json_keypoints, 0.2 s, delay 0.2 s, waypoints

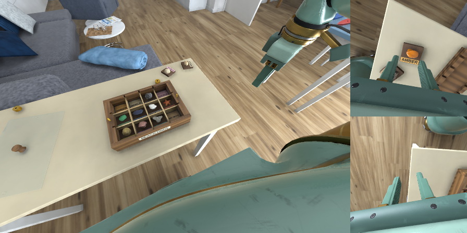R 338 -386 973, 2 -1 -100, -30 96 -2, 35. L 375 724 873, -1 -1 -100, 98 18 -1, 44. Base. Camera 184 -27 1229, 46 -20 -86, -40 -92 0
{"right": {"points": [335.2, -384.7, 1093.4, 345.8, -412.6, 974.0, 329.6, -360.3, 972.9]}, "left": {"points": [376.1, 725.3, 992.5, 406.6, 729.7, 872.3, 344.1, 718.4, 872.8]}, "base": [0.0, 0.0, 0.000]}

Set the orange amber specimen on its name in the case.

{"right": {"points": [323.9, -410.2, 1097.5, 330.0, -436.9, 977.5, 318.4, -384.0, 977.4]}, "left": {"points": [377.4, 726.7, 984.5, 408.6, 732.8, 864.5, 346.3, 720.5, 864.5]}, "base": [0.0, -0.2, 0.000]}
